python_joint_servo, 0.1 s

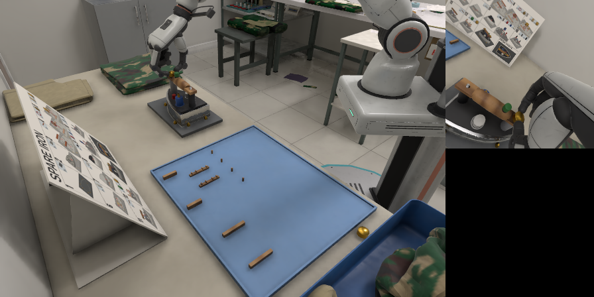R joints 8 42 71 23 56 -85, 801 7 131, 0 0 -100, 76 65 0, 8, tips 23 45 154, 26 86 157, 9 63 98, -14 59 88, -31 58 79. Torso joints 466. Base. Camera 537 955 551, 7 -79 -61, -100 -8 -2
arm.servo_j([0.147, 0.728, 1.236, 0.401, 0.973, -1.475])
arm.gripper.move(0.008)
arm.move_thumb(0.023, 0.045, 0.154)
arm.move_index(0.026, 0.086, 0.157)
arm.move_middle(0.009, 0.063, 0.098)
arm.move_ring(-0.014, 0.059, 0.088)
arm.move_little(-0.031, 0.058, 0.079)
torso.move(0.466)
base.move(0.000, 0.000, 0.000)

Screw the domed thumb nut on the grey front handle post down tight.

arm.servo_j([0.146, 0.725, 1.242, 0.403, 0.970, -1.475])
arm.gripper.move(0.014)
arm.move_thumb(0.024, 0.040, 0.154)
arm.move_index(0.026, 0.090, 0.157)
arm.move_middle(0.009, 0.063, 0.099)
arm.move_ring(-0.014, 0.059, 0.087)
arm.move_little(-0.030, 0.058, 0.080)
